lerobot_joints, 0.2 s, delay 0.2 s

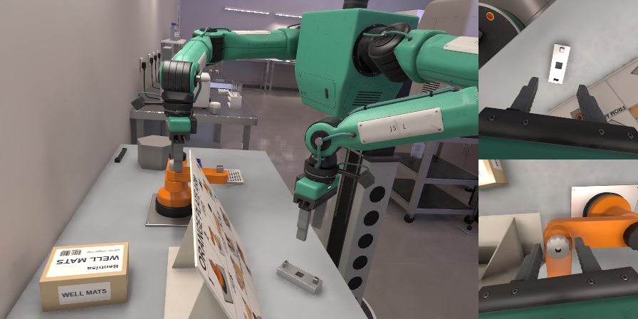R joints 85 -10 -99 61 -90 81 72, 597 180 212, -1 0 -100, -2 -100 0, 51. L joints 36 89 -68 132 67 -67 -8, 336 413 141, 0 0 -100, 83 56 0, 61. Torso joints 757. Base. Camera 704 977 515, -30 -89 -34, -95 29 9
{"right_j1.pos": 85.3, "right_j2.pos": -9.9, "right_j3.pos": -98.9, "right_j4.pos": 61.0, "right_j5.pos": -89.9, "right_j6.pos": 80.8, "right_j7.pos": 72.3, "right_grip.pos": 46, "left_j1.pos": 36.2, "left_j2.pos": 89.0, "left_j3.pos": -68.2, "left_j4.pos": 132.2, "left_j5.pos": 66.6, "left_j6.pos": -67.3, "left_j7.pos": -8.1, "left_grip.pos": 55, "t1.pos": 757.3, "forward.pos": 0.0, "left.pos": 0.0, "turn_left.pos": 0.0}

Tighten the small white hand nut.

{"right_j1.pos": 85.4, "right_j2.pos": -10.0, "right_j3.pos": -98.9, "right_j4.pos": 60.8, "right_j5.pos": -89.9, "right_j6.pos": 81.2, "right_j7.pos": 43.0, "right_grip.pos": 46, "left_j1.pos": 36.2, "left_j2.pos": 89.0, "left_j3.pos": -68.2, "left_j4.pos": 132.2, "left_j5.pos": 66.6, "left_j6.pos": -67.3, "left_j7.pos": -8.1, "left_grip.pos": 55, "t1.pos": 757.3, "forward.pos": 0.2, "left.pos": 0.0, "turn_left.pos": 0.0}
